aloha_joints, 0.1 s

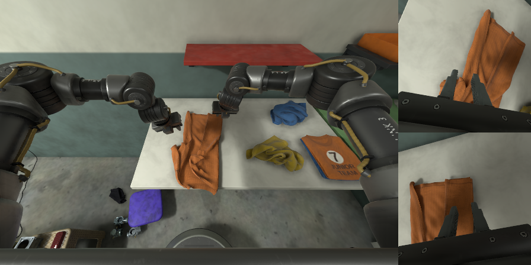R joints 96 15 -105 85 -65 -23 -22, 676 -113 911, 52 1 -85, 2 -100 -1, 27. L joints 95 24 -101 109 -66 -23 1, 575 111 909, 43 -18 -89, 11 -96 24, 28. Torso joints 699. Base. Head 0 49. Camera 129 1 1393, 66 0 -75, 0 -100 0
[1.654, 0.427, -1.763, 1.900, -1.158, -0.402, 0.016, 0.26, 1.667, 0.263, -1.833, 1.489, -1.132, -0.401, -0.391, 0.25, 0.699, 0.000, 0.000, 0.000, -0.002, 0.850]

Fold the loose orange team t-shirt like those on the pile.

[1.651, 0.359, -1.793, 1.676, -1.103, -0.383, -0.192, 0.26, 1.678, 0.303, -1.806, 1.683, -1.199, -0.406, -0.294, 0.25, 0.700, 0.000, 0.000, 0.000, -0.002, 0.850]
